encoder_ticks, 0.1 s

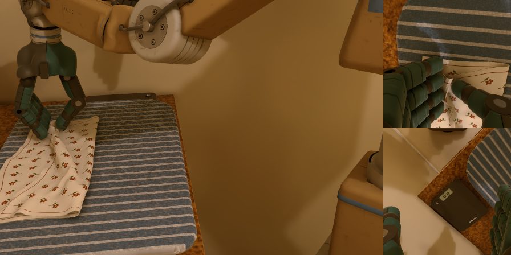R joints 67 -7 49 7 -111 -65, 646 4 266, 0 0 -100, 0 100 0, 156, tips 0 -96 181, 43 93 184, 14 93 184, -14 93 184, -43 93 184. L joints 45 19 54 14 -95 52, 662 341 112, 6 8 -99, -63 -77 -10, 12, tips 0 21 179, 43 -17 183, 14 -17 183, -14 -17 183, -43 -17 183. Torso joints 739. Camera -94 785 515, 56 -69 -46, -78 -62 -1
2812,1967,2608,2128,782,1310,156,0,-96,181,43,93,184,14,93,184,-14,93,184,-43,93,184,2563,2262,2659,2205,969,2638,12,0,21,179,43,-17,183,14,-17,183,-14,-17,183,-43,-17,183,739

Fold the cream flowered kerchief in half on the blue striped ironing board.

2811,1967,2610,2128,781,1310,156,0,-96,181,43,93,184,14,93,184,-14,93,184,-43,93,184,2544,2254,2693,2188,965,2645,6,0,19,180,43,-13,183,14,-13,183,-14,-13,183,-43,-13,183,739
